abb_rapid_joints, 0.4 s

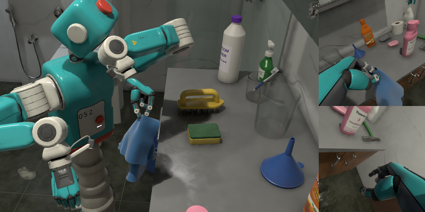R joints 123 66 -103 124 -110 82 -99, 360 -192 104, 3 8 -100, 94 -34 0, 15, tips 10 13 82, 9 48 83, 4 29 49, -7 26 43, -14 26 39. L joints 135 25 -86 118 87 -101 148, 320 11 214, 36 -39 -85, -69 -72 4, 0, tips 11 -27 81, 11 -36 82, 4 -30 41, -7 -29 37, -15 -28 33. Torso joints 325. Camera 789 -336 654, -62 53 -58, 65 76 1
T_ROB_R: MoveAbsJ [122.5,65.6,-102.8,123.6,-109.8,81.6,-99.4], vmax, fine, tool0;
T_ROB_R: g_MoveTo 15.2;
T_ROB_R: Set_thumb [9.7,13.5,82.1];
T_ROB_R: Set_index [9.4,48.4,82.8];
T_ROB_R: Set_middle [4.2,28.8,48.8];
T_ROB_R: Set_ring [-6.6,26.4,43.5];
T_ROB_R: Set_little [-14.4,26.1,38.9];
T_ROB_L: MoveAbsJ [135.1,24.9,-85.9,118.0,86.7,-100.7,147.7], vmax, fine, tool0;
T_ROB_L: g_MoveTo 0.0;
T_ROB_L: Set_thumb [11.1,-26.9,80.8];
T_ROB_L: Set_index [10.8,-36.2,81.9];
T_ROB_L: Set_middle [4.5,-29.7,41.4];
T_ROB_L: Set_ring [-6.6,-28.6,37.1];
T_ROB_L: Set_little [-14.7,-27.7,33.2];
Set_torso [324.9];

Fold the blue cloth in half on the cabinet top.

T_ROB_R: MoveAbsJ [122.6,65.6,-102.7,123.5,-109.8,81.6,-99.5], vmax, fine, tool0;
T_ROB_R: g_MoveTo 15.1;
T_ROB_R: Set_thumb [9.6,13.3,82.3];
T_ROB_R: Set_index [9.3,48.1,82.8];
T_ROB_R: Set_middle [4.1,28.9,48.2];
T_ROB_R: Set_ring [-6.6,26.4,42.8];
T_ROB_R: Set_little [-14.3,26.1,39.2];
T_ROB_L: MoveAbsJ [134.8,39.9,-86.7,118.2,80.1,-99.9,137.0], vmax, fine, tool0;
T_ROB_L: Set_thumb [11.6,-37.3,76.6];
T_ROB_L: Set_index [12.9,-25.0,76.9];
T_ROB_L: Set_ring [-6.7,-28.0,36.7];
T_ROB_L: Set_little [-14.5,-27.7,33.1];
